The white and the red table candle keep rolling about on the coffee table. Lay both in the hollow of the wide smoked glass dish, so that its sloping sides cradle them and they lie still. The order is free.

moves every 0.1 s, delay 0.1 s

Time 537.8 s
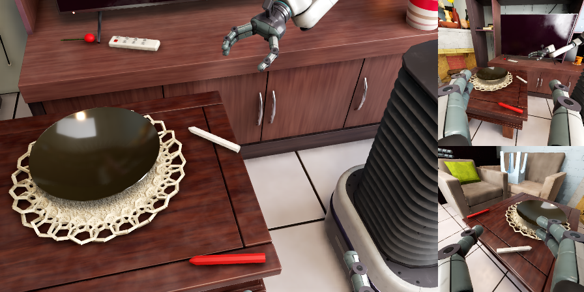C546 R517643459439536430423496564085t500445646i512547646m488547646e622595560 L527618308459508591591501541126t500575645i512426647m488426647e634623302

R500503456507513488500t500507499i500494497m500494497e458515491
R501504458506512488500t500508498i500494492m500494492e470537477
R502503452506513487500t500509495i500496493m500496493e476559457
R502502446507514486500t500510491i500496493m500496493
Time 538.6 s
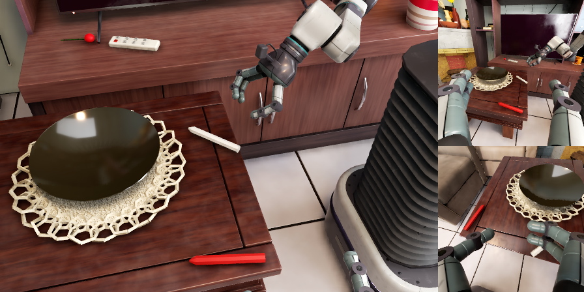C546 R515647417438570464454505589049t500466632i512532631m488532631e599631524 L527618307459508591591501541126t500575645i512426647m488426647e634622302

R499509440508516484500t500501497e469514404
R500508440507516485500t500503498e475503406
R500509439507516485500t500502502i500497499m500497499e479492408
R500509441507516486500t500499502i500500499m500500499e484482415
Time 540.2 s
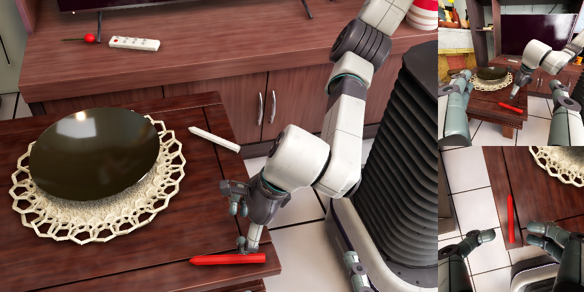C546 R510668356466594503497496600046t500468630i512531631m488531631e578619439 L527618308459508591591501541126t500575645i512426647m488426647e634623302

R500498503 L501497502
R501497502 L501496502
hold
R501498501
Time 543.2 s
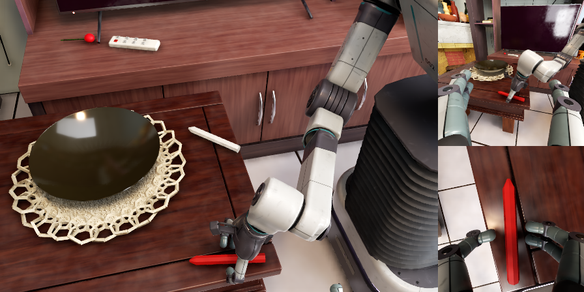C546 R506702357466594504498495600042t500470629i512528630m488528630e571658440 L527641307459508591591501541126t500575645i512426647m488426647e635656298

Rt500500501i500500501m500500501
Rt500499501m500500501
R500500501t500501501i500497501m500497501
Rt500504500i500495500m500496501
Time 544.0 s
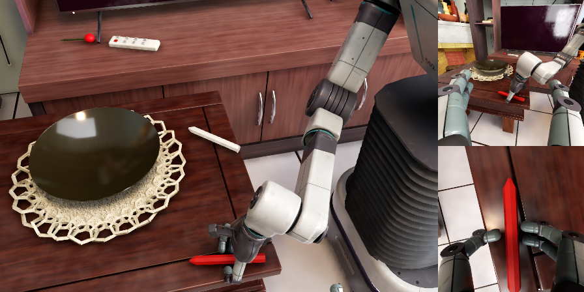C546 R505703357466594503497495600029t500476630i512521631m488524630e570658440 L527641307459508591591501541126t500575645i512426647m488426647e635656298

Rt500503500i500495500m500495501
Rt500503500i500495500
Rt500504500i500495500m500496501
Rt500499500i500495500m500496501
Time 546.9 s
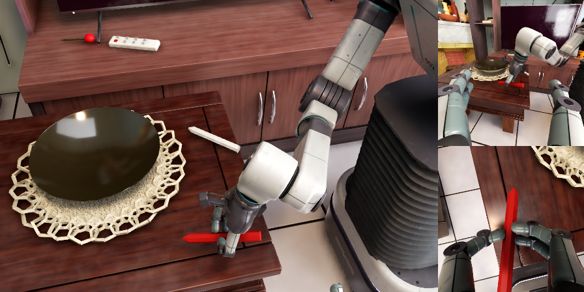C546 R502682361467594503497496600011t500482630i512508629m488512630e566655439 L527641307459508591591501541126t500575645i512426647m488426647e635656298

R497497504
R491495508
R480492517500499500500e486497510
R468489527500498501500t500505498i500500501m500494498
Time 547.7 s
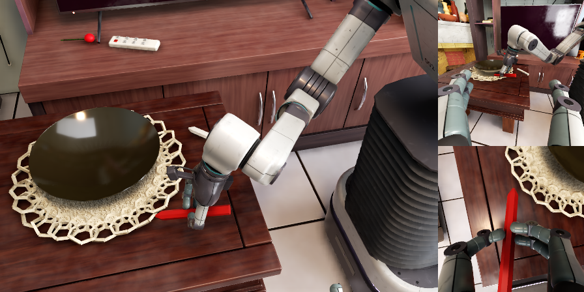C546 R481677377466594501493496600010t500482630i512507629m488512631e555653450 L527641307459508591591501541126t500575645i512426647m488426647e635656298

R456491536500496501500e478489518
R456495535500496501500e480489517
R454497536500496501500e480487516
R455499534500496501500m500494497e481485514
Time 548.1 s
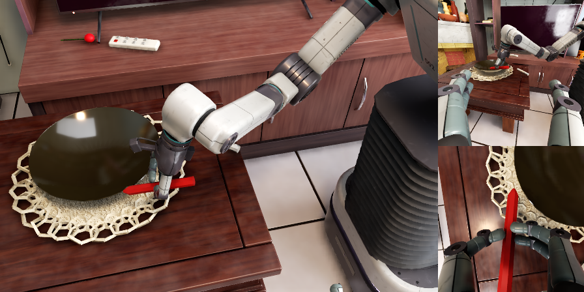C546 R462674392465594499487496599010t500482630i512507629m488512631e546648458 L527641307459508591591501541126t500575645i512426647m488426647e635656298

R456501533499497501500e482484512
R457503533499497501500t500505497e483483510
R457507535499497501500t500506497i500499500m500493497e483481509
R457511536500497501500i500498499m500493496e483479506
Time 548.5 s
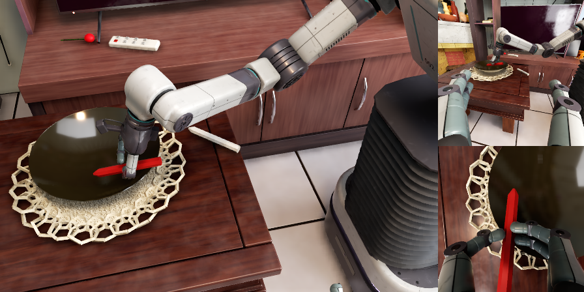C546 R442676406465594497482496598010t500482630i512507629m488512631e539641463 L527641307459508591591501541126t500575645i512426647m488426647e635656298

R460518535t500507496m500492496e485479501
R463528533i500498499e486478496
R474531524m500491495
R486527515
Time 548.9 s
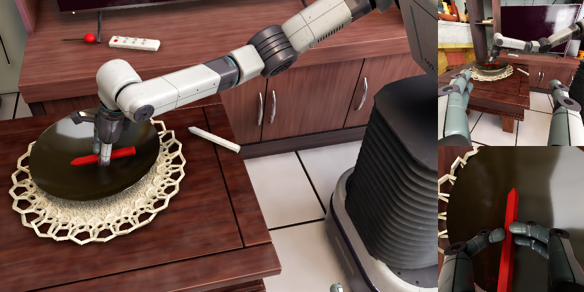C546 R427685419465594497480496598009t500483630i512505629m488513631e534635464 L527641307459508591591501541126t500575645i512426647m488426647e635656298

R493522508
R498518503
R500511500
R502507500i500501500m500492496
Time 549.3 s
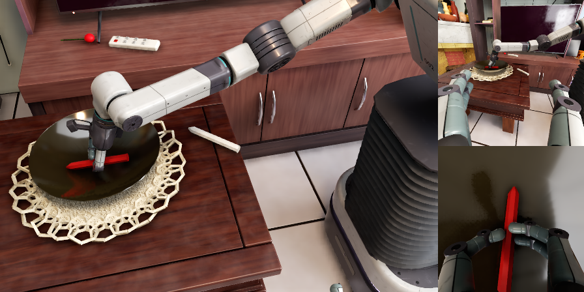C546 R421696423464593497480496598009t500483631i512504628m488512631e533630459 L527641307459508591591501541126t500575645i512426647m488426647e635656298

R503502501t500506496i500502501m500493496
Ri500502502m500492496
Rt500507496
Ri500501501m500491495
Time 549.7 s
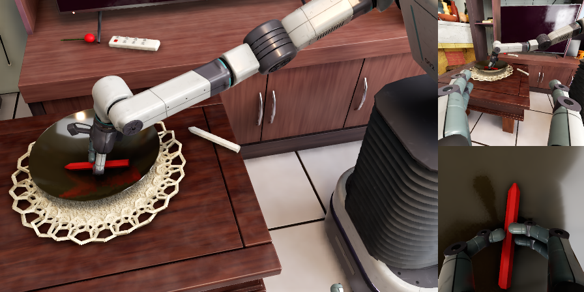C546 R421697422464593497480496598009t500483630i512505627m488513631e533630459 L527641307459508591591501541126t500575645i512426647m488426647e635656298

hold
Rt500503498i500500501m500496498
R503501501t500499500i500500501m500500501
R503500501i500501500m500501500
Rt500498500i500503500m500502500
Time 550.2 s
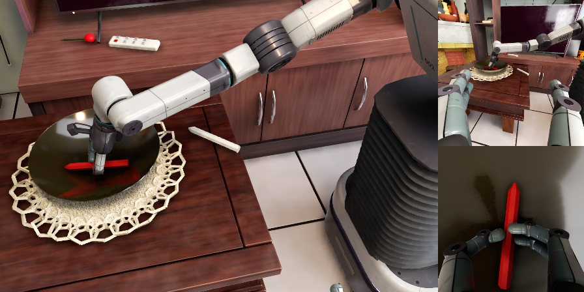C546 R421697422464593497480496598009t500482630i512504627m488513631e532629458 L527641307459508591591501541126t500575645i512426647m488426647e635656298

R505497501t500497500i500504501m500503500
R506493500t500496500i500505502m500504500
R510484501t500493500i500515503m500509500
R517474504i500514503
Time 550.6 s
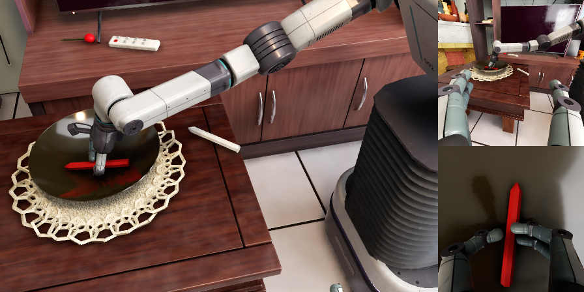C546 R422696422464593497480496598017t500479630i512509628m488517631e533631459 L527641307459508591591501541126t500575645i512426647m488426647e635656298

R528468507500502500500t500499500i500509502m500503500e513527519
R538463510500506499500t500501500i500505501m500502500e519530516
R545466513499511499500t500498500i500505501m500503500
R549473515500515498500t500496500i500505501m500504500
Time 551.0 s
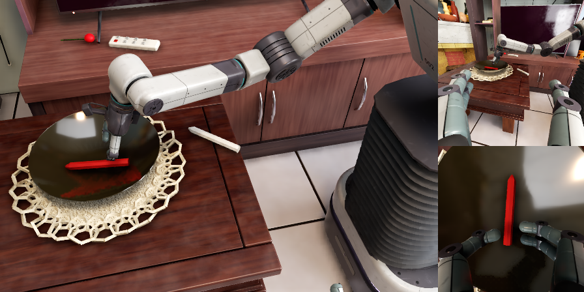C546 R437680426464593499488497599030t500475630i512522630m488523631e542647471 L527641307459508591591501541126t500575645i512426647m488426647e635656298

R553480517500517498500i500505500
R554484517500518498500t500497500i500504500m500503499
R555490518500518498500t500497500i500505500m500504500e527523505
R556495517500518497500t500496500i500505500m500505500e528522505
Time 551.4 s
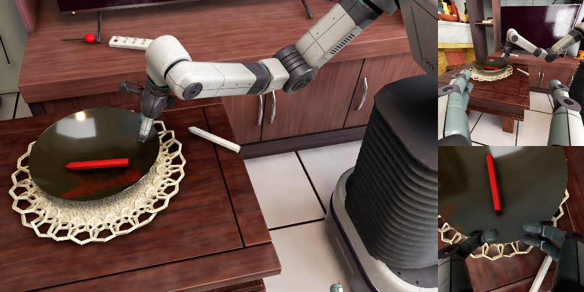C546 R459674433466594507513497599039t500471630i512527631m488527631e554659474 L527641307459508591591501541126t500575645i512426647m488426647e635656298

R557502518501519497500e532522504
R555508518501518498500e535521502
R554513518500518498500e547523486
R554519518500518498500e558522470
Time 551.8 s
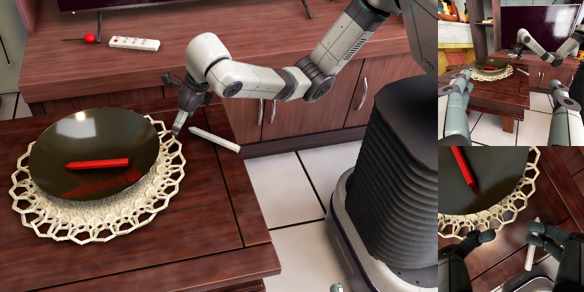C546 R480676441470594515535497594046t500468630i512531631m488531631e565666476 L527641307459508591591501541126t500575645i512426647m488426647e635656298

R548525516500515498500e559516469
R541532516501510498500e558510473
R527532514501506498500e544505482
R511525509e522502494
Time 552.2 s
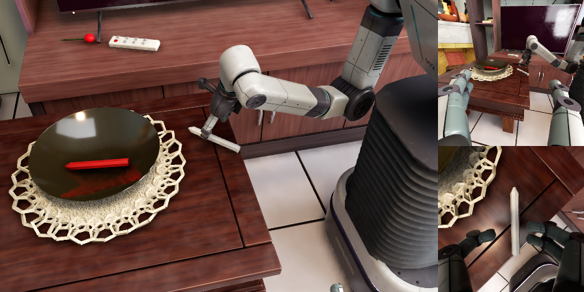C546 R499689448476595519552496585046t500468630i512531631m488531631e595674464 L527641307459508591591501541126t500575645i512426647m488426647e635656298

R503516504
hold
R500500500
hold
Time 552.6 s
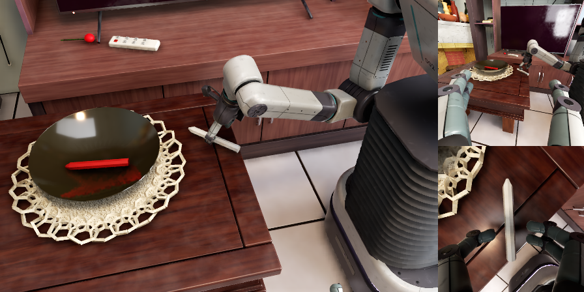C546 R500693449476595520553496585046t500468630i512531631m488531631e598675464 L527641307459508591591501541126t500575645i512426647m488426647e635656298

Rt500499500i500499500
R498503502m500499500
R493508504500499501500t500502500i500497499m500497499
R491514504t500499501i500499500m500499500
R491518504t500501499i500498499m500498499
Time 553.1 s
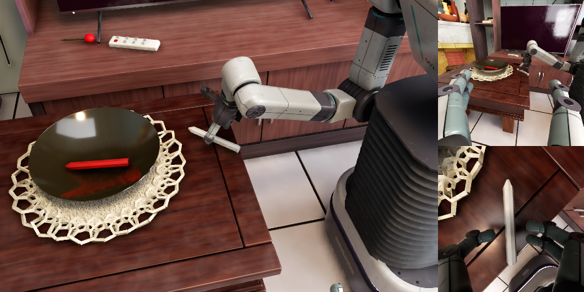C546 R498696450475595520552496585044t500468630i512529630m488529630e597675465 L527641307459508591591501541126t500575645i512426647m488426647e635656298

R494516503t500501499i500502500m500502500
R497510503t500503499i500501500m500500499
R499504502t500506498i500497499m500496499
Rt500507498i500494499m500494499
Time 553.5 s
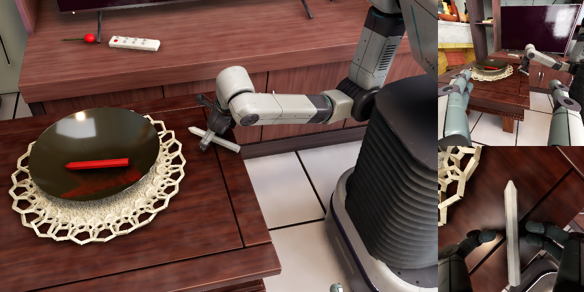C546 R495702451475595520552496585044t500469629i512530630m488530630e597675466 L527641307459508591591501541126t500575645i512426647m488426647e635656298

hold
Rt500500501i500499501m500499501
Rt500501502i500496501m500496501
hold
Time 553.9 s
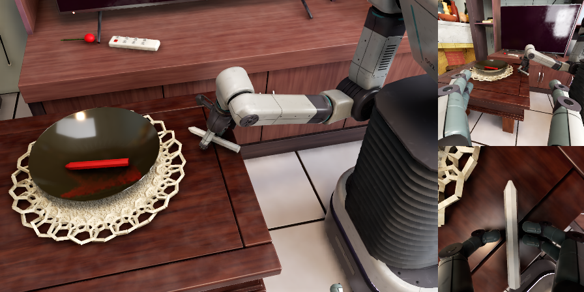C546 R495702451475595520552496585033t500475629i512525630m488524630e597675466 L527641307459508591591501541126t500575645i512426647m488426647e635656298

Rt500503501i500496501m500496501
Rt500504500i500496500m500495500
Ri500495500m500495500
Rt500503500i500495500m500495500
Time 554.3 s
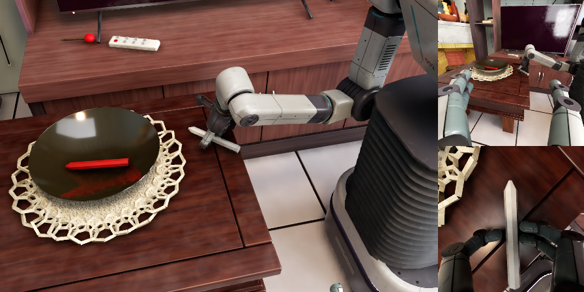C546 R495702451475595520552496585025t500478630i512520631m488519631e597675466 L527641307459508591591501541126t500575645i512426647m488426647e635656298

Rt500503500i500495500m500495500
Rt500503500i500495500m500495500
Rt500504500i500495500m500495500
Rt500499500i500495500m500501500
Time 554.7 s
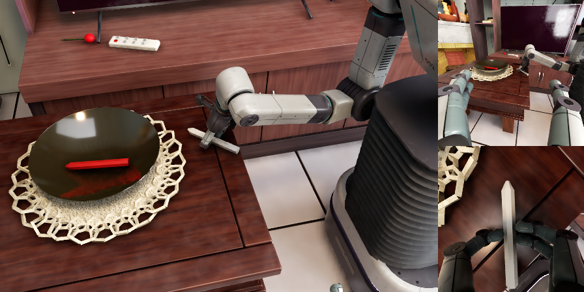C546 R495702451475595520552496585015t500481630i512513631m488514631e597675466 L527641307459508591591501541126t500575645i512426647m488426647e635656298

Ri500495500m500501499
Rt500502498i500499499m500497499
R500496500t500506497i500498498m500495498
R500490500t500509496i500497497m500494498
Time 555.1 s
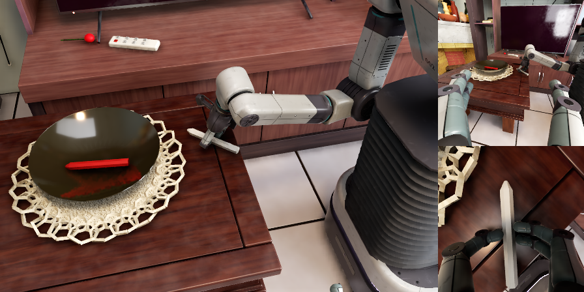C546 R495702451475595520552496585014t500481629i512512631m488513630e597675466 L527641307459508591591501541126t500575645i512426647m488426647e635656298

R500480500t500507497i500496497e490499499
R499471500t500507497i500494497m500494498e486498497
R495462499e479496493
R492459497e474493490
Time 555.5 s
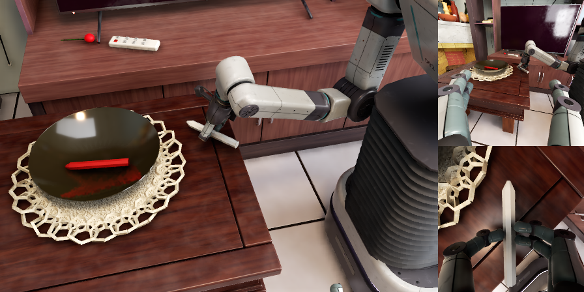C546 R494691451475595520552496585013t500482630i512512630m488512630e592674464 L527641307459508591591501541126t500575645i512426647m488426647e635656298

R491465497
R492476497
R496489499
hold
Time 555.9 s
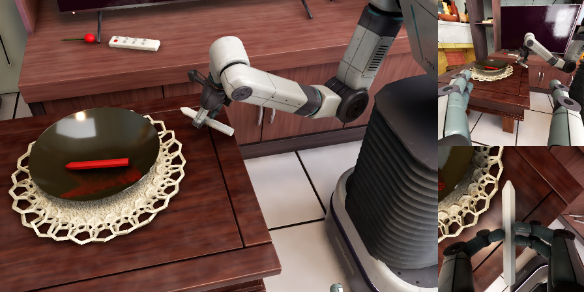C546 R491680449475595520552496585013t500482630i512512630m488512631e585672461 L527641307459508591591501541126t500575645i512426647m488426647e635656298

hold
R499498501
R492496500
R483493499500498500500
R469490498500493500500
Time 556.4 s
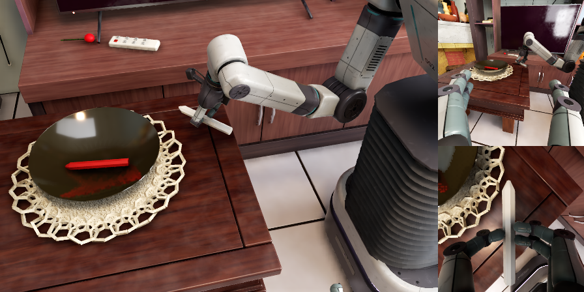C546 R489679449475595520552496585013t500482630i512512630m488512631e581671460 L527641307459508591591501541126t500575645i512426647m488426647e635656298

R457487498500488501500e461487505
R449487498500483501500
R447488498500480501500
R443489497500478501500
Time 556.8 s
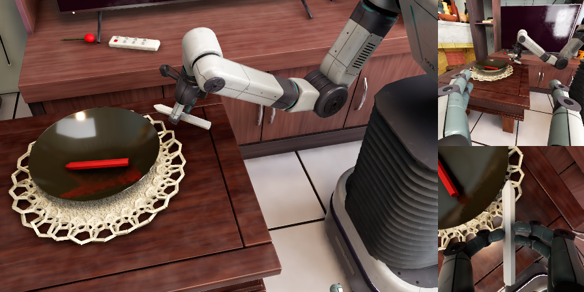C546 R473676448472595516538495592013t500482630i512512630m488512631e569666462 L527641307459508591591501541126t500575645i512426647m488426647e635656298

R442492497500478501500
R441498497499478501500e459471511
R442504496499478502500
R445511495499479502500
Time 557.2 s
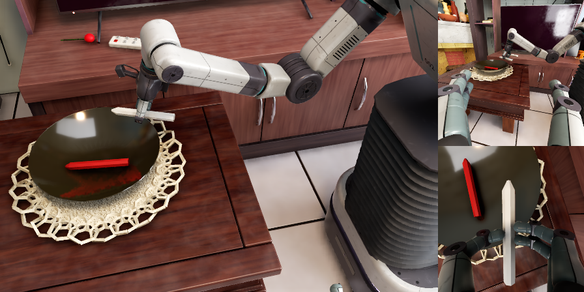C546 R448673446469595507507495600013t500482630i512512630m488512631e551655465 L527641307459508591591501541126t500575645i512426647m488426647e635656298

R448517493499482502500
R454525494500488501500
R462531495500494501500
R475531498e480465492
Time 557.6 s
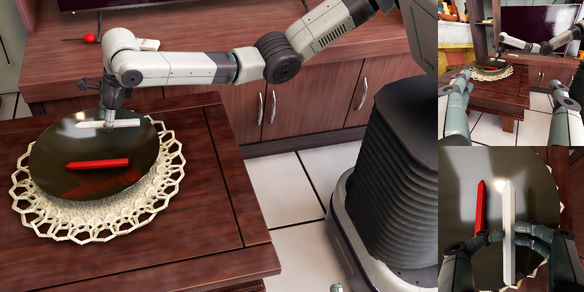C546 R423683442468595499481495598013t500482630i512512630m488512631e534635464 L527641307459508591591501541126t500575645i512426647m488426647e635656298

R487528501e487473493
R495524503e491478492
R498517500e492477489
R500510500e493478488
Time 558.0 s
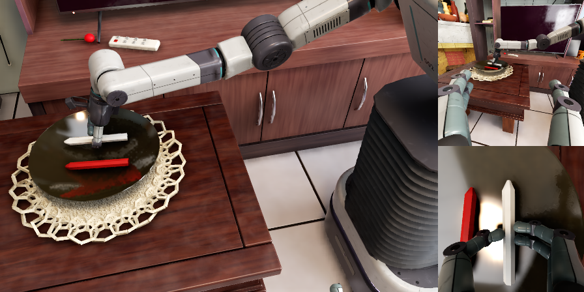C546 R417694442467594498480495598013t500482630i512512630m488512631e531628462 L527641307459508591591501541126t500575645i512426647m488426647e635656298

R503507501i500496499e495483490
R505507502
hold
R506505503
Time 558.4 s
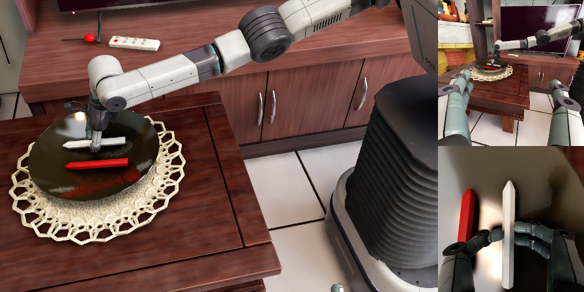C546 R415696441466594498480495598014t500481630i512512630m488512630e529621459 L527641307459508591591501541126t500575645i512426647m488426647e635656298

hold
hold
R506503503i500495498m500496498
R506502503t500503499i500498499m500498499
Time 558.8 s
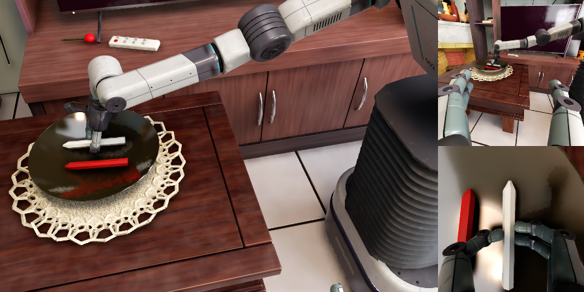C546 R415696441466594498480495598014t500482629i512512630m488512630e528621459 L527641307459508591591501541126t500575645i512426647m488426647e635656298

Rt500499500i500500501m500500501
R507501503i500501500m500501500
R508497502t500498500i500502500m500502500
R509491502t500500501i500501500m500501500
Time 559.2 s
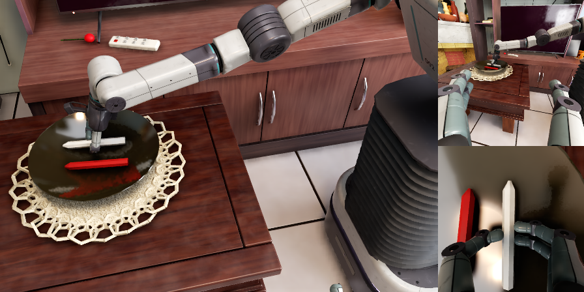C546 R416697441466594498480495598015t500480629i512513631m488513630e529625461 L527641307459508591591501541126t500575645i512426647m488426647e635656298

R512478504t500498500i500502500m500502500e510525510
R517464505i500504500m500504500e513527511
R523453508t500493500i500509500m500509500 L501498501
R527445510t500499500i500503500m500504500
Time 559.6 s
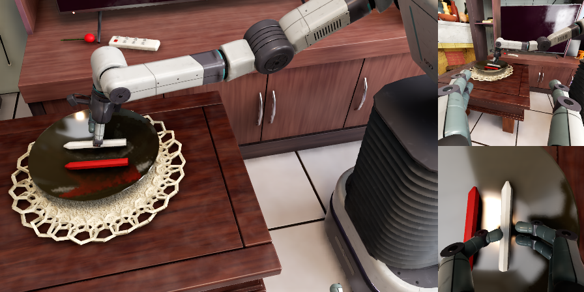C546 R419689443466594498480495598019t500479629i512515630m488515630e534635465 L527641307459508591591501541126t500575645i512426647m488426647e635656298

R531446512t500496500i500506500m500507500
R534448515t500499500i500502500m500502500
R538455516t500494501i500507500m500507500
R539464515t500490503i500511501m500511501
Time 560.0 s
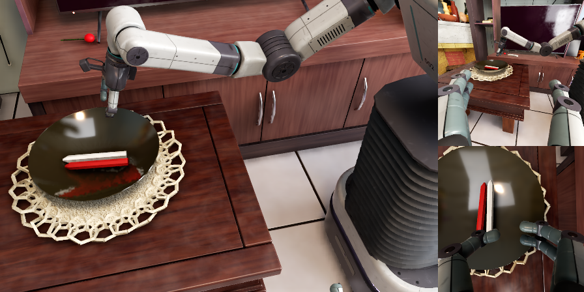C546 R434663448465594498481495598031t500474629i512522631m488522630e541646471 L527641307459508591591501541126t500575645i512426647m488426647e635656298

R534476513t500488508i500513507m500512507e510512509
R524487511t500484515i500518516m500518516
R513495506t500485512i500515513m500515513
R505498502t500492506
